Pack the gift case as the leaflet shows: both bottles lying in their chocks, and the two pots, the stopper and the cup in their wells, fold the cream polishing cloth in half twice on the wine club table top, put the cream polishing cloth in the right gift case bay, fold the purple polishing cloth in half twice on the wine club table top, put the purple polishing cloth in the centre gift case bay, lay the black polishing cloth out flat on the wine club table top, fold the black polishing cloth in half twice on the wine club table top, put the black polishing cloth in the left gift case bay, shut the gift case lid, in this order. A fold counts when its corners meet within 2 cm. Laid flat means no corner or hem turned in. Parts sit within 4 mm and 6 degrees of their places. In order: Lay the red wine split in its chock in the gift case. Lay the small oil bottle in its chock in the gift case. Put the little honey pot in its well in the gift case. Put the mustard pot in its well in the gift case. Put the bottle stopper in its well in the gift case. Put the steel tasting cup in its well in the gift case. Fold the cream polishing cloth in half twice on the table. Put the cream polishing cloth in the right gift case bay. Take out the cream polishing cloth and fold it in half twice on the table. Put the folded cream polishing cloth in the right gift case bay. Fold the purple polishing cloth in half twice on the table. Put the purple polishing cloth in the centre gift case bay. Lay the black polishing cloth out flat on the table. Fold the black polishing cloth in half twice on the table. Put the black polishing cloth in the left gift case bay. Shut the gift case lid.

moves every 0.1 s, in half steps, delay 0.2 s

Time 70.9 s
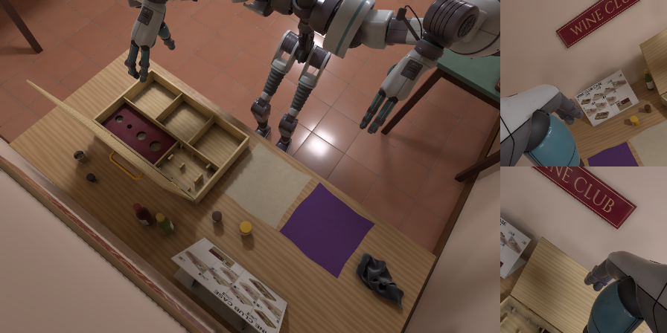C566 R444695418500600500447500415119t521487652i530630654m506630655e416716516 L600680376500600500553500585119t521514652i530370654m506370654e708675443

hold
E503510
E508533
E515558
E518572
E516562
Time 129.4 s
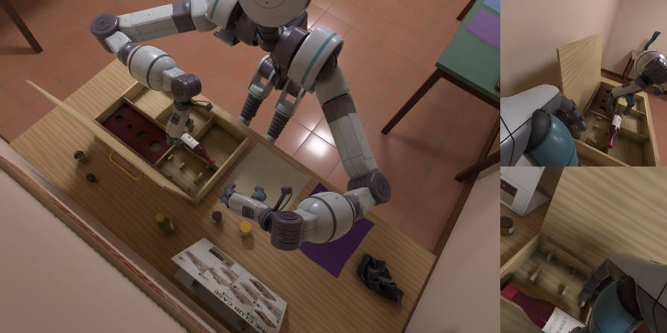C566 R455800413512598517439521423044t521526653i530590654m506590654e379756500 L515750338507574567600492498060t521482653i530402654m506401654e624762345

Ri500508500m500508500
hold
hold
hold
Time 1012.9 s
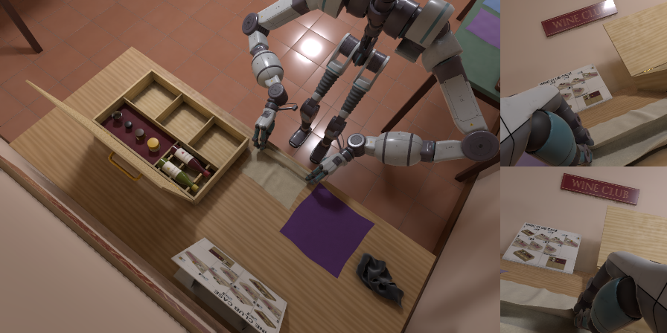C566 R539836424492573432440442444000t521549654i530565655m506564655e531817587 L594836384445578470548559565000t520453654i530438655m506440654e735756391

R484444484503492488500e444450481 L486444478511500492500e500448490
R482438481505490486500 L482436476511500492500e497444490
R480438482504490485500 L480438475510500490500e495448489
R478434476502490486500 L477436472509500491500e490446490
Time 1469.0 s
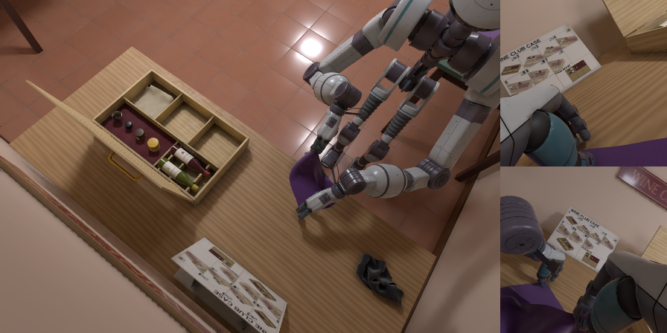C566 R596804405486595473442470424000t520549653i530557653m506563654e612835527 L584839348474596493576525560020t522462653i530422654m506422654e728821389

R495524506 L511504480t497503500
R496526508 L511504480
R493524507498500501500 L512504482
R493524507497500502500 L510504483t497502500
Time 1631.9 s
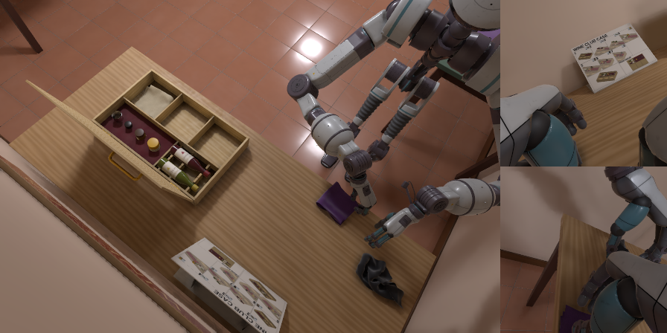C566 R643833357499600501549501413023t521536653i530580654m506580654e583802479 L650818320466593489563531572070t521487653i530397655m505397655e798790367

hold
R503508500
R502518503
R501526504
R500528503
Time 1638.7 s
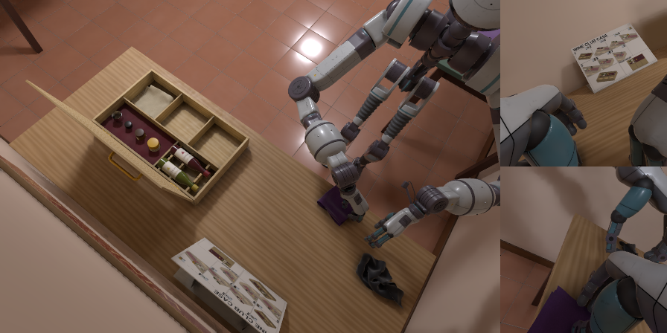C566 R635839350499600501566501425024t521536653i530580655m506580655e583799473 L650818320466593489563531572070t521487653i530397655m505397655e798790367

hold
R500506500
R500504500t500501500
hold
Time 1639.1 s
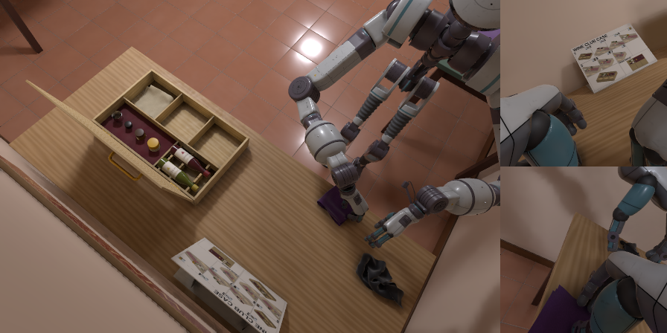C566 R635840350499600501566501425024t521535653i530580655m506580654e583799474 L650818320466593489563531571070t521487653i530397655m505397655e798790367

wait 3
R502504499t500501500
R502506496499498498500t501510498i500495499m500497499
R504506495498498497500t502522493i500487496m500493497
R504506495498500497500t504534487i500479493m500489496
Rt503529488i500482493m500490496
Rt502518493i499488496m500494499
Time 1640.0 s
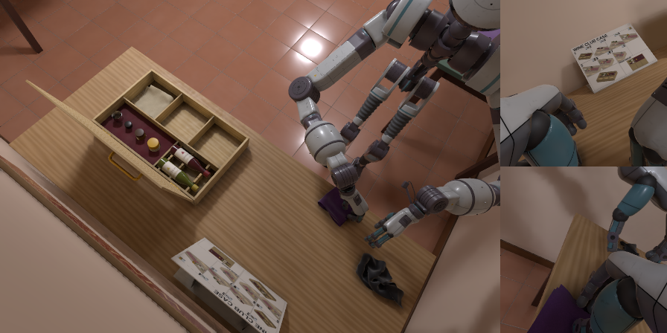C566 R635840349500600500566500425013t522543652i530575653m506577653e584799473 L650818320466593489563531572070t521487653i530397655m505397655e798790367

Rt502515494i499489496
Rt501512496i499490497m500497500
Rt501508498i500492498
Rt500503500i500495499m500499500
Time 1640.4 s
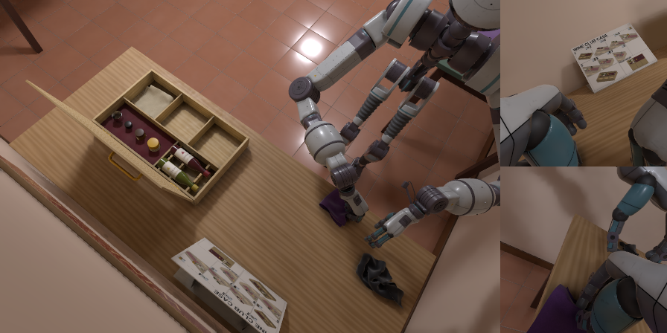C566 R636840349501600499566499425000t522553649i529572652m506571652e584800474 L650818320466593489563531572070t521487653i530397655m505397655e798790367

Rt500501500i500496499m501500500
R500496500t500498501i500498500m500501501
R500486500t499493502i500501501m500502501
R502478499t499490503i500503502m500503502
R500472500t499490502i500505501m500503501
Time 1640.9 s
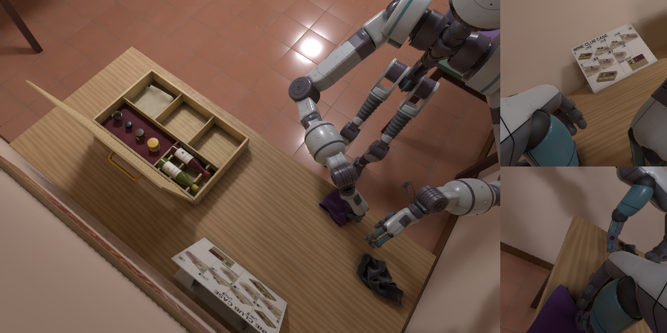C566 R636840349501600499566499425000t522551651i530571653m506572653e584800474 L650818320466593489563531572070t521487653i530397655m505397655e798790367

R493472505t500490501i500507500m500506500
R487474509t500498500i500501500m500501500
R483482517t500497500i500503500m500503500
R482486523
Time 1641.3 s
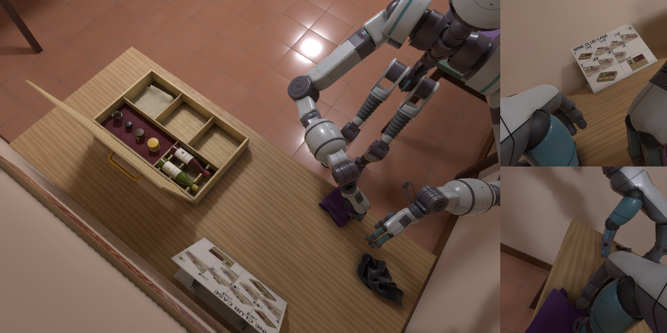C566 R635834350501600499566499425017t521539653i530577654m506577654e583798473 L650818320466593489563531572070t521487653i530397655m505397655e798790367

R481494525t500494500i500506500m500506500
R483498524t500491500i500508500m500508500
R490502514t500489500i500510500m500511500
R496500505t500489500i500511500m500511500
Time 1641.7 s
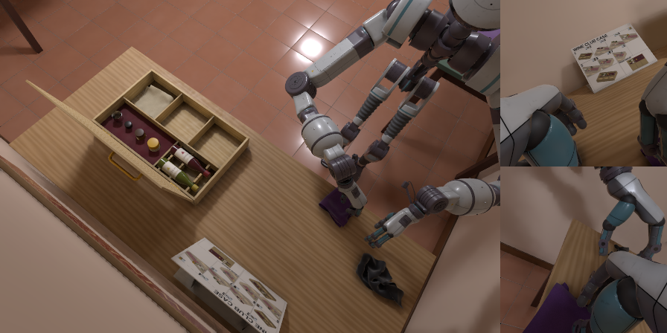C566 R631831354501600499566499425024t521536653i530580655m506580654e579797477 L650818320466593489563531572070t521487653i530397655m505397655e798790367

Rt500489500i500511500m500511500
Rt500491500i500509500m500509500
Rm500505500
hold
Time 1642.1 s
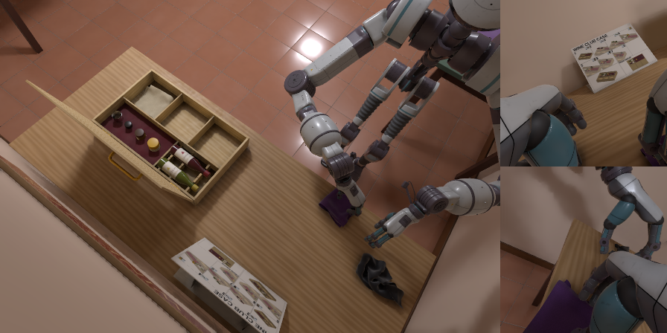C566 R630831356501600499566499425050t521523653i530594655m506594654e578797480 L650818320466593489563531572070t521487653i530397655m505397655e798790367

hold
R502506499
R500516497
R498528497
R497530495499500498500
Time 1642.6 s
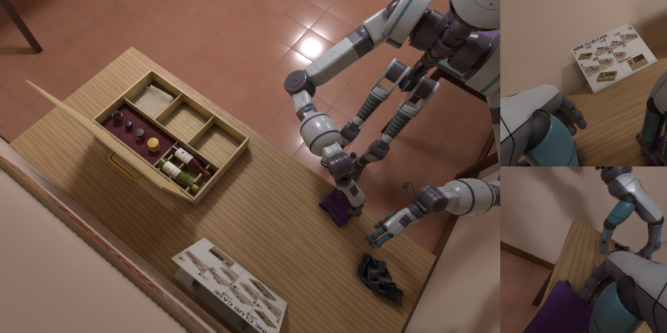C566 R630832356501600499566499425058t521519653i530597654m506597654e578797480 L650818320466593489563531572070t521487653i530397655m505397655e798790367

R497528495
R499524496
R500520497
R502514499
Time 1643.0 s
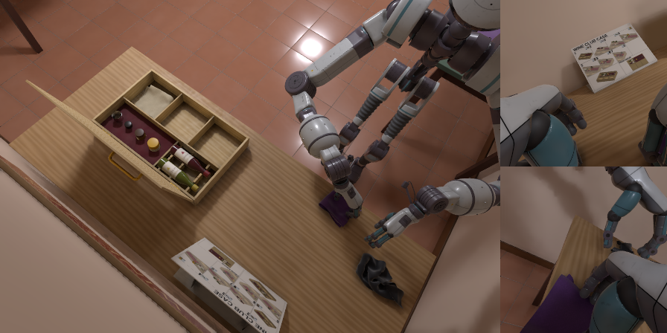C566 R629837355502600499566498425058t521519653i530597654m506597654e580799480 L650818320466593489563531572070t521487653i530397655m505397655e798790367

R500508500
hold
R500506500
hold
Rm500501500
R500504500
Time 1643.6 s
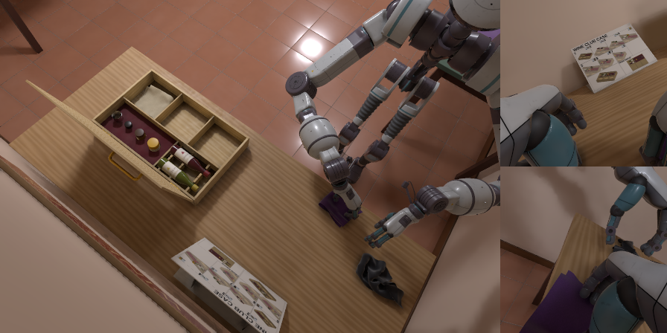C566 R629840355501600499566498425058t521519653i530597654m506597654e580800480 L650818320466593489563531572070t521487653i530397655m505397655e798790367

hold
Rt501500501
Rm500500501
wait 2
R500506500500502500500
R500506500500504500500
R500506500500504500500
R499504498500506500500m500501500
R499506498500508500500
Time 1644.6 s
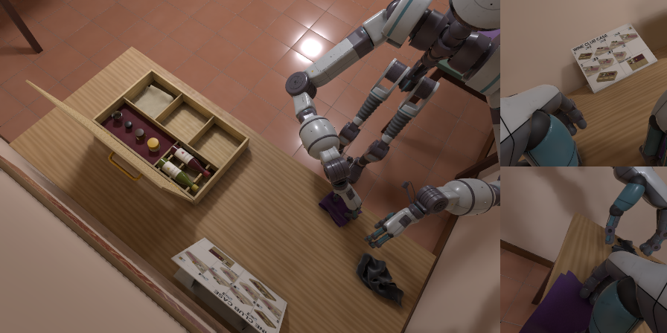C566 R629839354501600499565499424058t521519654i530597654m506597655e580800480 L650818320466593489563531572070t521487653i530397655m505397655e798790367

R499506498500508500500
R499504498500508500500
R499504498499508498500t501500499
R499504498499508498500
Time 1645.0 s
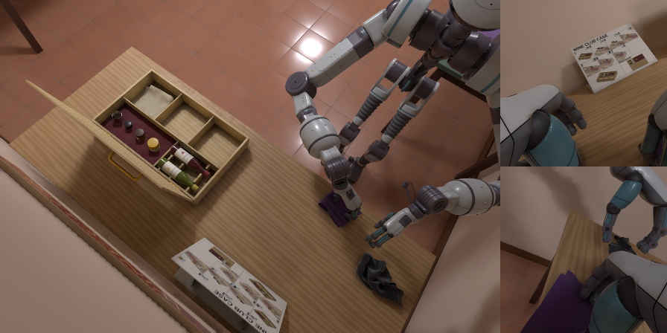C566 R629840354501600499562499421058t521519654i530597654m506598655e581800481 L650818320466593489563531572070t521487653i530397655m505397655e798790367

R499504498500506500500
R499504498500504500500m500500499
R500504500
R500504500500502500500
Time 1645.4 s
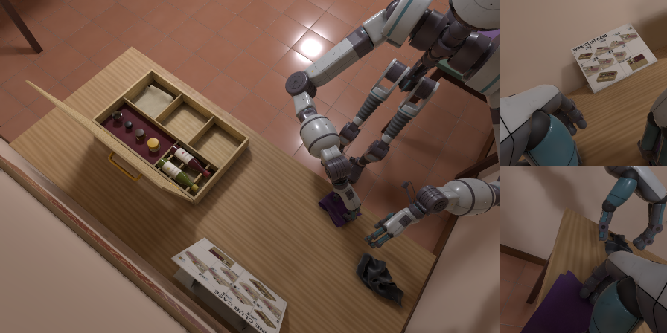C566 R628840354501600499558498418059t522519653i530597654m506598655e581801482 L650818320466593489563531572070t521487653i530397655m505397655e798790367

hold
Rt500500501m500500501
hold
Lt500502500i500498500m500498500
R501500502 L505500497t500503500m500497500
R501496502 L509500496i500498500
R500490500 L515500494
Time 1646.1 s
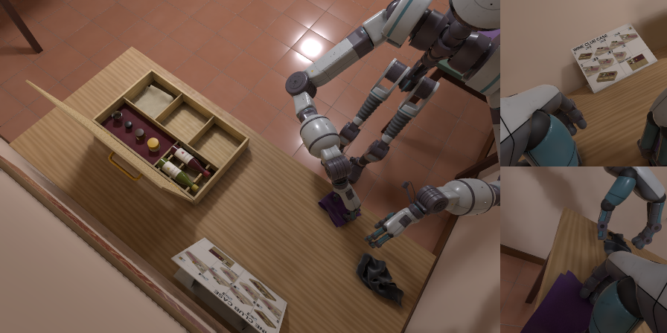C566 R628840354501600499557498418058t522519653i530597654m506598655e581801482 L650818320466593489563531572071t521487653i530397655m505397655e798790367

R502484499500502500500t500502500i500498500m500498500 L520498491
R509482499500506503500t500504499 L526496489
R506504501500498500500t500510498i500494499m500496499 L504498502500500500500
Rt501516498i500490499m500494499
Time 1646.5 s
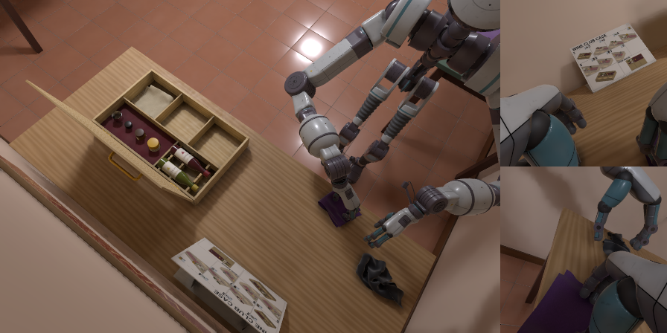C566 R628838354501600499556498417058t522519654i530597654m506597655e580801482 L650819320466593490563531571075t521490653i530395655m505394654e798790367

R500510503t501515498i500490499m500494499 L506500498
hold
Rt500504499 L508500497
L503498500e498508504
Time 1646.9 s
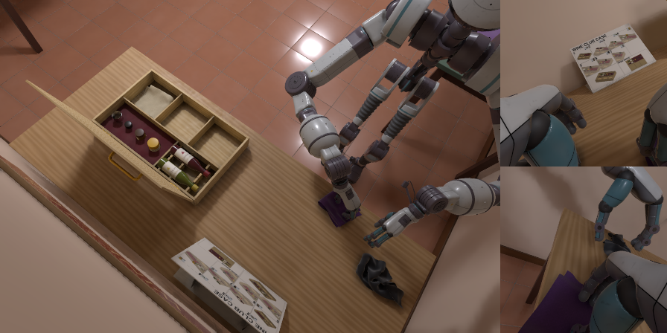C566 R628839354502600499557498418036t522533652i530588654m506591654e581801482 L650818321466593490563531571075t521490653i530395655m505394654e798790367

Le494518509
Le492524513
hold
hold
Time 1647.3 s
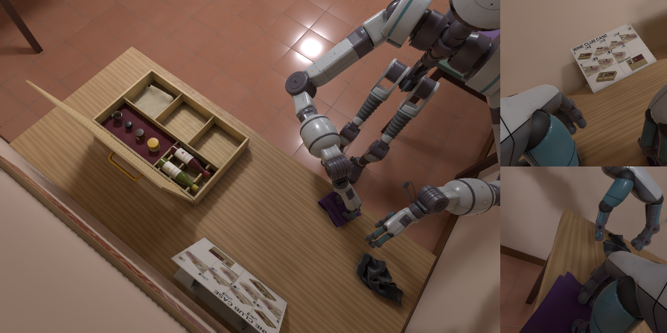C566 R629838354501600499557498418030t523537651i530585653m506590654e581801481 L650818321466593490563531571075t521490653i530395655m505394654e798792368

L500502500500500500500
hold
hold
Rt499487503i500506501m500502501
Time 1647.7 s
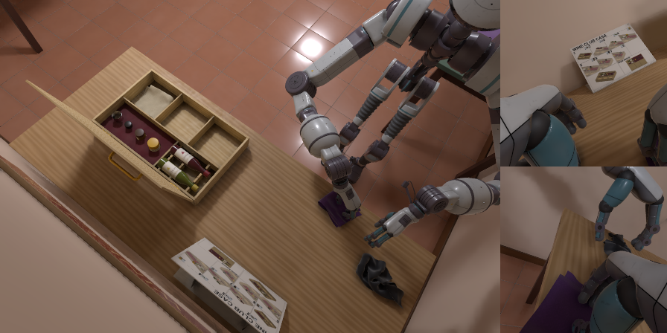C566 R628839354502600499557498418030t523537651i530585653m506590654e581801482 L650818321466593490563531571075t521490653i530395655m505394654e797794369

Rt499483503i500510501m500505501
Rt499485502m500506501
Rm500504500
hold
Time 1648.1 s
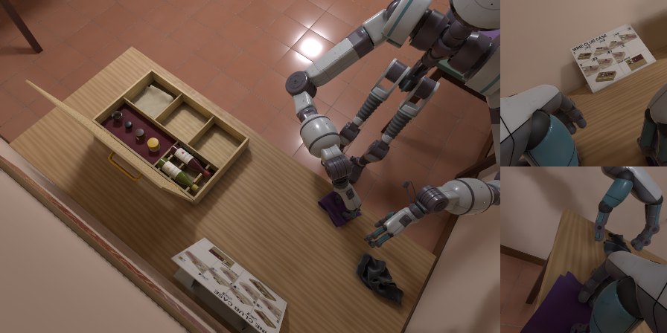C566 R628839354501600499557498418043t522528653i530590654m506592654e581801482 L650818321466593490563531571075t521490653i530395655m505394654e797794369

hold
Le494516509
L498500501e486540522
Le479556532
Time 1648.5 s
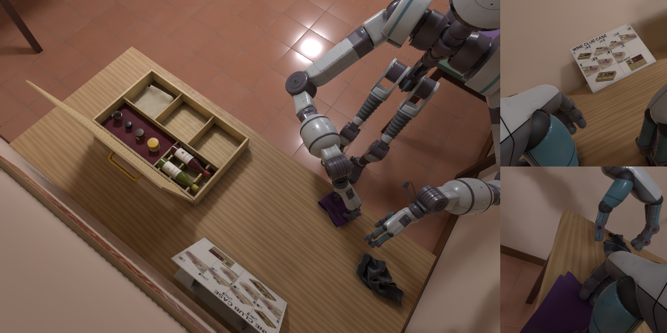C566 R628839354501600499557498418054t521521653i530595654m506596654e581801482 L650818321466593490563531571075t521490653i530395655m505394654e797794369

Le473560538
Le470558541
Le467558543
Le472546534
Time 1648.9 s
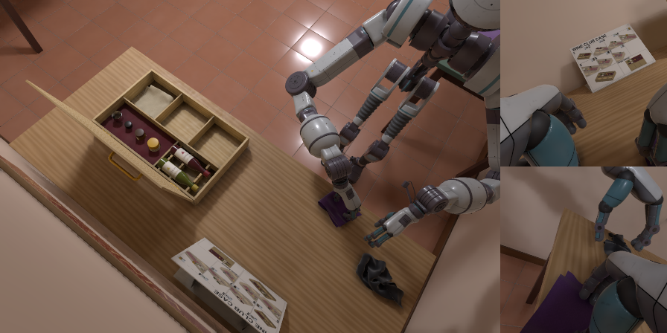C566 R628839354501600499557498418054t521521653i530595654m506596654e581801482 L650818321466593490563531571075t521490653i530395655m505394654e794803375

hold
hold
hold
R500496500t500501500i500499500m500499500 L493494493500500497500
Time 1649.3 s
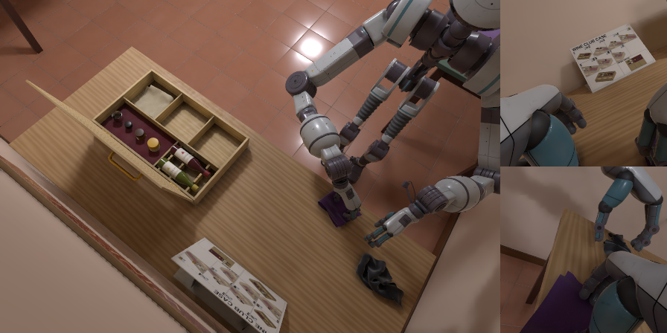C566 R628839354501600499557498418054t521521653i530595654m506596654e581801482 L650818321466593490563531571075t521490653i530395655m505394654e789812381

R500494500 L486486488
R497490500 L481480479501498494500
R498492501 L478480476501498492500
R502490499 L476476473500498490500
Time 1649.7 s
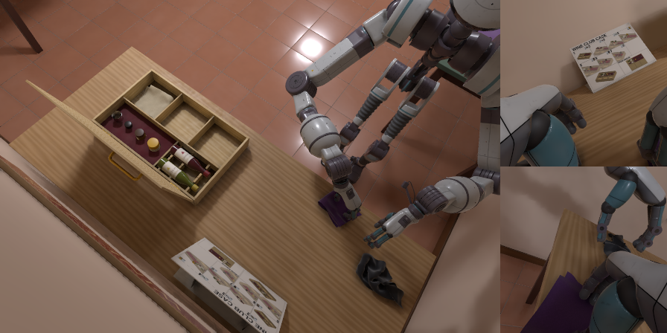C566 R629838354501600499557498418053t521521653i530594654m506595654e580800482 L649817320467594490563530571075t521490653i530395655m505394654e787811380

R504490499500502500500t500501500i500499500m500498500 L476476473501498492500
R508490497500506503500t500503500m500499500 L477474474501498492500
R512492499498512504500t501509499i500495500m500497500 L478476476501500492500
R516494499496518505500t500502500i500498500 L478476479501500492500
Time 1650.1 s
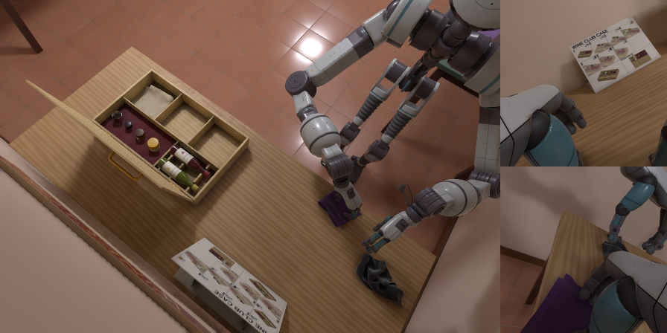C566 R629836354501600499556498417052t521522653i530594654m506594654e580800481 L644813315472596491564525573075t521490653i530395655m505394654e778808374

R519496499496522505500t500505500i500497500 L478478479501498492500
R522496497497522507500t501514497i500490498m500494498 L478476479500498493500
R524496496497522507500t500501500i500498500m500497500 L480478478500498493500
R527494493496524508500t500500501i500497501m500496501 L478478476501498494500
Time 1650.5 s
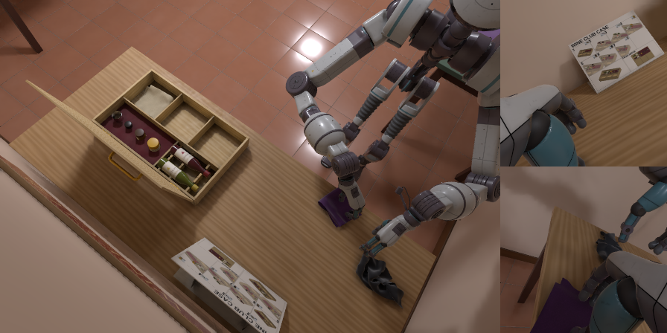C566 R631835353498600497546498411044t522527653i530591654m506592654e581801482 L640808310478597492565520573075t521490653i530395655m505394654e769804369

R524496493496524508500t499500501i500500501m500500501 L477476477503498493500
R524496496496524508500t501515497i500491498m500496499 L477476477501500492500
R523496494495524506500t500501500i500498500m500498500 L477476477500500493500
R524498496496522508500t500499500i500498500m500496500 L480480478500498493500
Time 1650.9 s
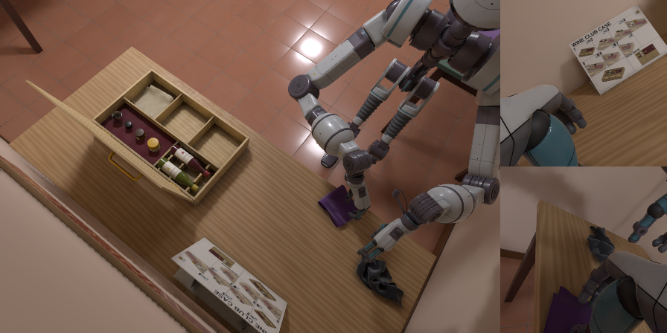C566 R636834352493600496531498405036t522531653i530586655m506587655e585805480 L636804305483598493565517574075t521490653i530395655m505394654e761800364

R524498496497522507500t499496502i500499501m500496501 L481482477501498492500
R525498494497524507500t499501501i500497500m500495500 L480480478501498492500
R523500494497522507500i500496500m500495500 L481480479
R519504496497518507500t500504499m500498499 L483484483499500496500
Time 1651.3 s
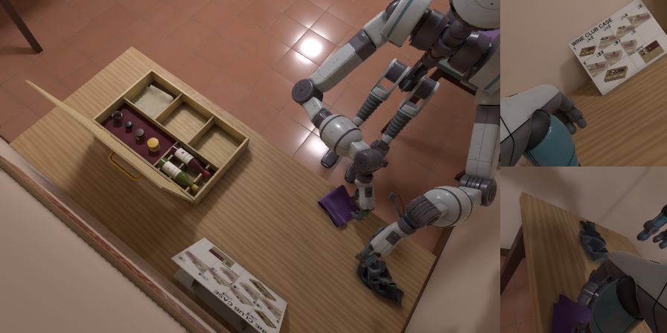C566 R641833351487599495515497401028t522535653i530582654m506584654e590809477 L631799301489599494565512575075t521490653i530395655m505394654e753795361

R515504497496512505500t501513496i500492498m500496498 L485486486499500496500
R513508498t500502500i500499500m500498500 L487488492499498496500
R508508497t500502500i500499500m500499501 L491490491500498497500
R504512499501500502500t501509497i500494498m500497499 L493494493500500497500
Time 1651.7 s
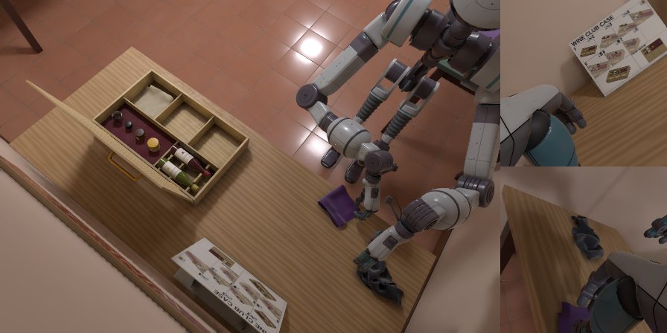C566 R644834350483598495502495400018t522540652i530577654m506579654e596812474 L628796297493600494565509575075t521490653i530395655m505394654e747791358

R504512499t500498501i500500501m500499501 L495496493
Rt500498501i500501501m500499500 L495494496
R502504499t500502500i500499500m500498500 L496494498
Rt500497501i500501500m500499500 L496496498
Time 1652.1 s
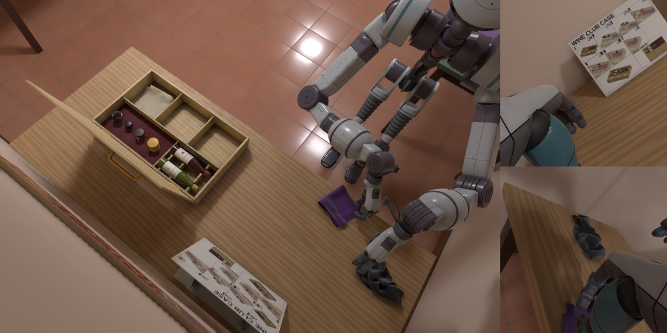C566 R646836350482598495501495400006t522547651i530572653m506576653e597813474 L626795295495600495565507576075t521490653i530395655m505394654e744789357

R500502500t500505499i500496499m500498499 L499500498
Rt499495501i500502501m500500501
hold
R500502500t500496501
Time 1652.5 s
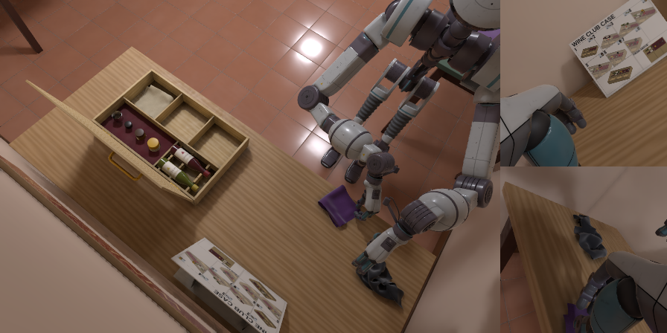C566 R646836350482598495501495400009t522545652i530573654m506575654e597813474 L626794295495600494565508576075t521490653i530395655m505394654e743788357

R502508499
R503514498
R503518498
R503516498
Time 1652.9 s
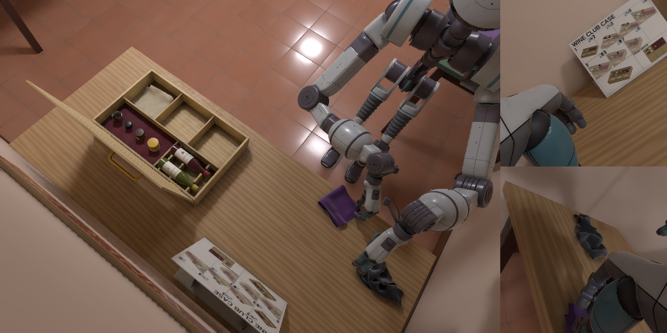C566 R646837349482598495501495400014t521541653i530575654m506575655e598813474 L626794295495600494565508576075t521490653i530395655m505394654e743788357

R502512499
hold
hold
hold
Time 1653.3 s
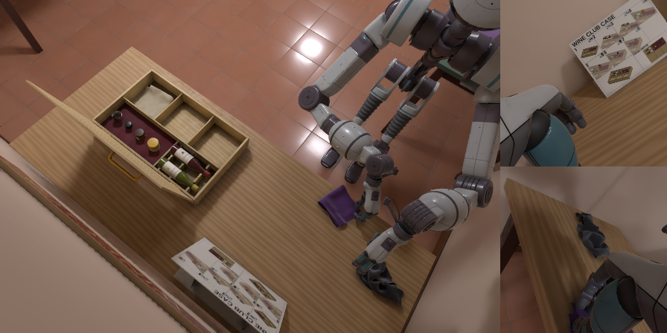C566 R647840349482598495501495400014t521541653i530575654m506575655e599814474 L626794295495600494565508576075t521490653i530395655m505394654e743788357

R499504498
hold
R500502500
Rt502499501
hold
L500500500
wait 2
R499504498504500499500
R499504498507502500500
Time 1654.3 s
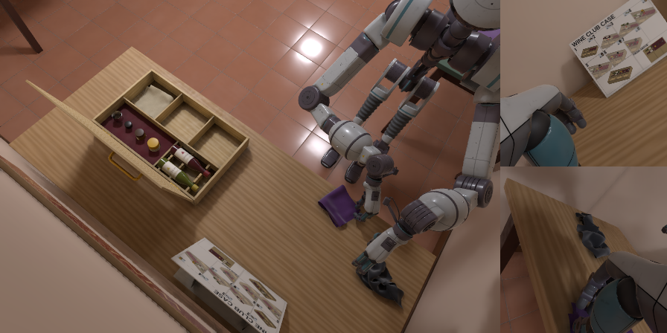C566 R647839349482598495501495400014t521541653i530575654m506575655e599814474 L626794295495600494565508576075t521490653i530395655m505394654e743788357

hold
Rt501502500i500499500m500498500
R500504497t500503499m500499499
R499504496t500507498i500497499m500498499
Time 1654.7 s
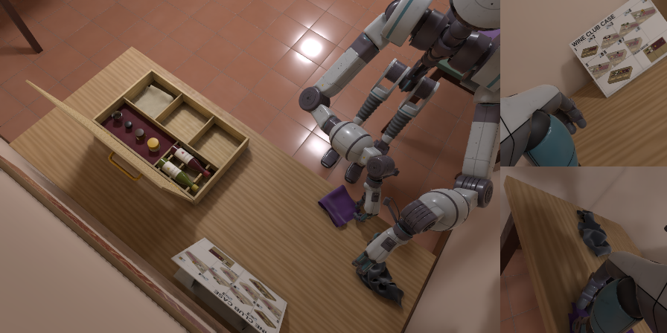C566 R646840349482598498501498400014t521541654i530575654m506575655e599814473 L626794295495600494565508576075t521490653i530395655m505394654e743788357

R501504494502500499500t501508498i500496499m500498499
R499504496
R499502496
Rm500499500
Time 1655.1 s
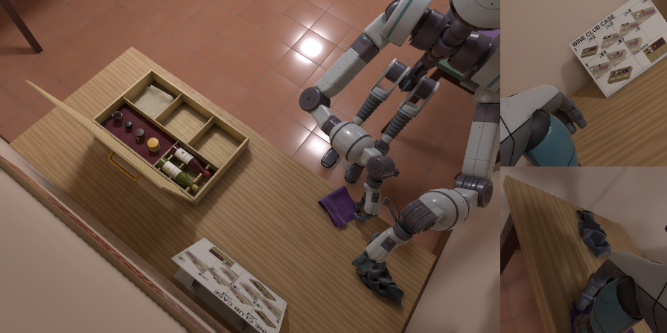C566 R646840349482598499500499400006t522546652i530572654m506573654e599814472 L626794295495600494565508576075t521490653i530395655m505394654e743788357

hold
R500502500m500499500
Rt500501500i500499500
hold
Rm500499500
Rt500502500
Ri500499500
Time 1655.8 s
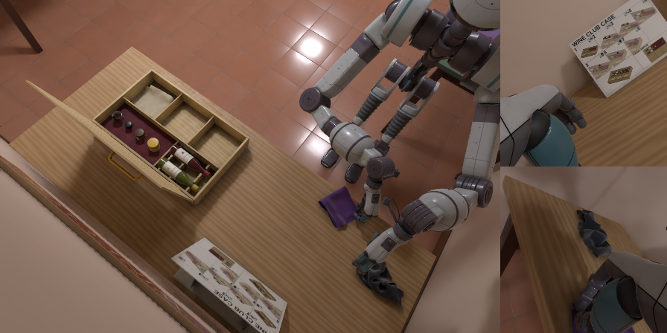C566 R647840348483598499500499400000t522550652i530570653m506570654e600813472 L626794295495600494565508576075t521490653i530395655m505394654e743788357

R500498500m500499500
R500492500i500498500
R500488500t500502500m500499500
R500486500t500501500
R500490500m500499500
R500500500t499497501i500502501m500500501
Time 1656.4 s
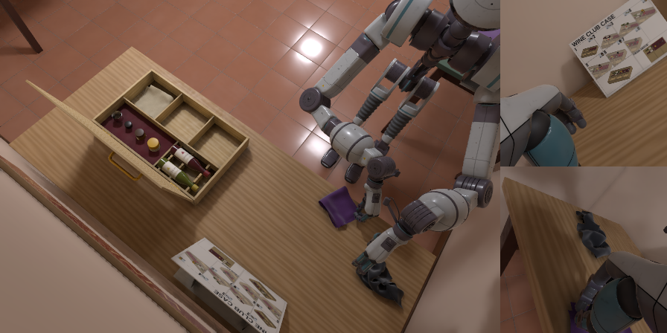C566 R647838348483598499500499400000t522552652i530569654m506570654e599813471 L626794295495600494565508576075t521490653i530395655m505394654e743788357

Rt499500501i500498501m500497501
Rm500496501
Ri500495500m500495500
Ri500498499m500499499
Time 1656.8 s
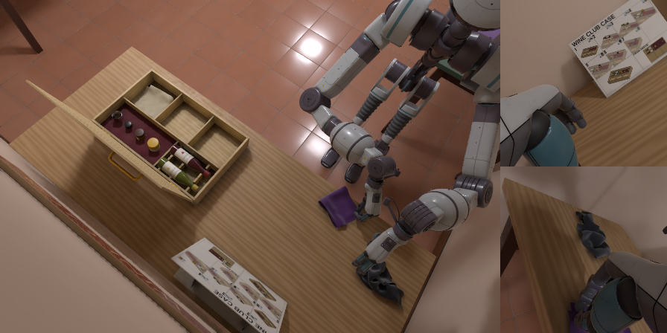C566 R647838348483598499500499400000t522550653i530569655m506568655e599813471 L626794295495600494565508576075t521490653i530395655m505394654e743788357

Rt501505499i500496499m500499499
R500492500t500504499i500497499
R500480500t500501499i500498499m500501500
R494478502500494497500t500495500i500503500m500505501
